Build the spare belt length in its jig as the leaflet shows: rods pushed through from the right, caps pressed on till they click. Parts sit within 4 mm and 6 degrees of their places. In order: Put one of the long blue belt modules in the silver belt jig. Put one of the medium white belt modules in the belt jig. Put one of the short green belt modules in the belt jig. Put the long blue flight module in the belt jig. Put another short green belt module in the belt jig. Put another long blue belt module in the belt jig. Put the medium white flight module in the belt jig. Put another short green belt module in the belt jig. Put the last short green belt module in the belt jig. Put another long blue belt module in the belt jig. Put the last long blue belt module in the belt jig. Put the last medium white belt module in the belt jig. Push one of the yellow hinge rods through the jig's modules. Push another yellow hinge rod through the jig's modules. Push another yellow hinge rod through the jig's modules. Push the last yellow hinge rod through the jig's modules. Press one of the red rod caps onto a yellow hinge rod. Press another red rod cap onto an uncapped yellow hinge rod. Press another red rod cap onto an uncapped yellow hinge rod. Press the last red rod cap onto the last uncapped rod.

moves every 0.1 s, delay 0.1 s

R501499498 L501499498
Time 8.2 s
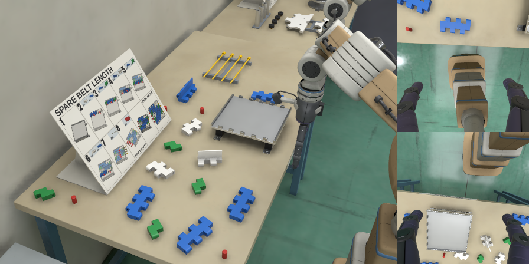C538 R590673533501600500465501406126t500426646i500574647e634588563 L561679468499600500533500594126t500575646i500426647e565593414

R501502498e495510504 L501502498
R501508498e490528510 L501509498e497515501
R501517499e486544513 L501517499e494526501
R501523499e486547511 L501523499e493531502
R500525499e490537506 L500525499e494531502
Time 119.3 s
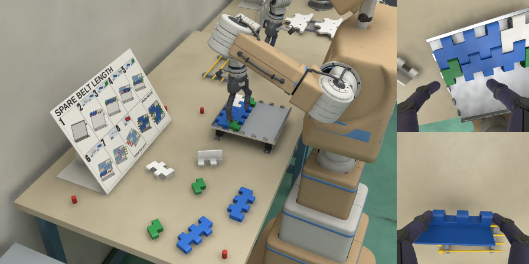C538 R568714659490599506451501413092t500445646i500554647e626629664 L530716555507600495564499577074t500546646i500456646e518625510

L481495472501518501500i500501500
L480498471501518501500t500494500i500508500
L480501470501518501500t500499500i500495500
L480506469501517501500i500496500
L480510469502517501500
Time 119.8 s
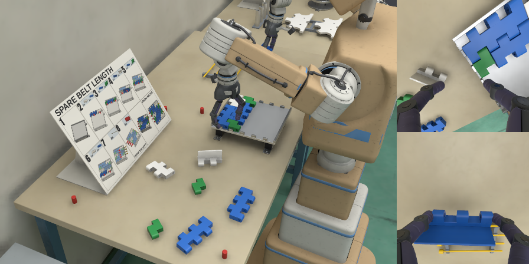C538 R568714659490599506451501413092t500445646i500554647e626629664 L521715542504600496583499555062t500541646i500462646e512621496

L480512470502517501500
L479513470502518501500
L480513471501518501500
L480513472501517501500e496504479
L482514474501516501500
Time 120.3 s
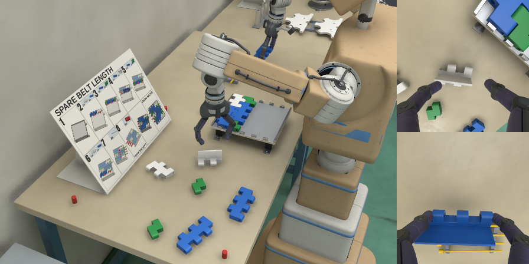C538 R568714658490599506451501413092t500445646i500554647e626629664 L509722526502600499597499524069t500543646i500458646e508624481

L484515478502515501500
L490517486501510501500
L496517492
L500513497
L501508498
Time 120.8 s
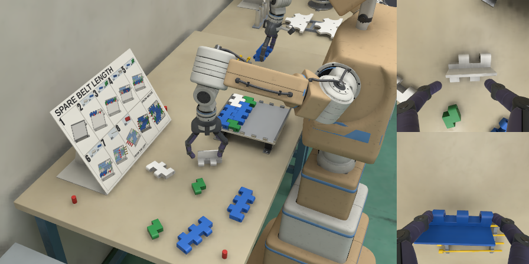C538 R568714658490599506451501413092t500445646i500554647e626629664 L503731518501600500600499507069t500543646i500458646e506628474

hold
L501500498
hold
L501499499
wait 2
L501499500
hold
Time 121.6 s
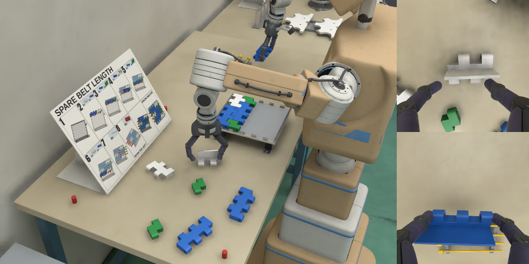C538 R568714658490599506451501413092t500445646i500554647e626629664 L503733518500600500600500507069t500543646i500458646e505630475

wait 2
L502500499
L503501498501500500500
L503503498
L503504497501499500500
L502505498
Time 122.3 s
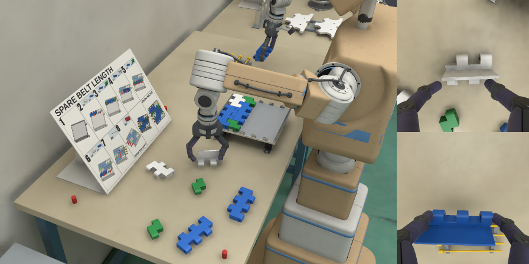C538 R568714658490599506451501413092t500445646i500554647e626629664 L504733518500600501600500507069t500543646i500458646e505630474

L502505498
L501505499
L501505499
L501505499
L501504499
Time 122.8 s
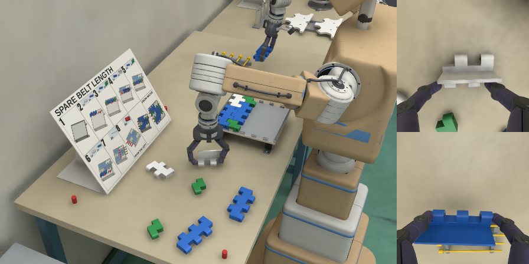C538 R568714658490599506451501413092t500445646i500554647e626629664 L505737518500600501600499508069t500543646i500458646e505633474

hold
L501500499
hold
hold
Lt500494500i500506500
Lt500497500i500504500
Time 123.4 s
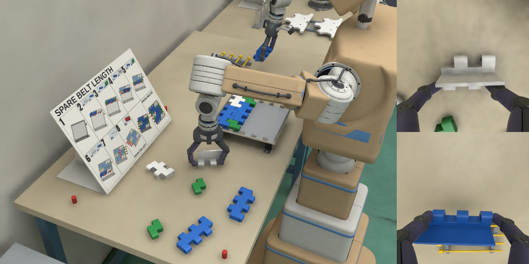C538 R568714658490599506451501413092t500445646i500554647e626629664 L505738518500600501600500508069t500543646i500458646e504634475

Lt500488499i500519498
Lt500495500i500505500
Lt500499500i500500501
Lt500489498i500515497
Lt500477495i500533490
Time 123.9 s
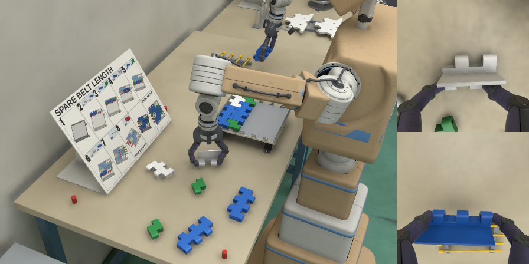C538 R568714658490599506451501413092t500445646i500554647e626629664 L505738518500600501600500508056t500537646i500464647e504634475

Lt500470491i500544482
Li500541483
Lt500471491i500541484
Lt500474492i500538486
Lt500475493i500536487
